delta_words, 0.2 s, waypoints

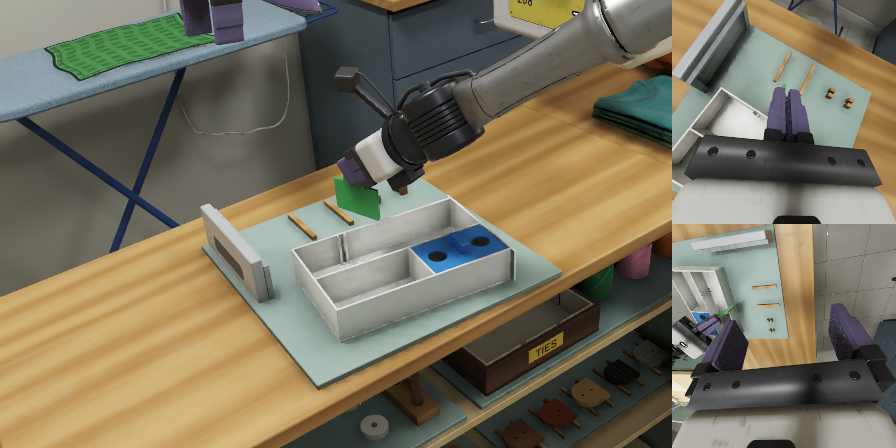R -206 345 1085, -4 99 -16, -54 12 83, 94. L -29 498 932, -62 58 53, 65 0 76, 3. Base. Camera 640, -6 53 85, 99 11 0

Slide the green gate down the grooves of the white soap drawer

R right 0 L left 4 near 16 cw 9 close 3 B500500500
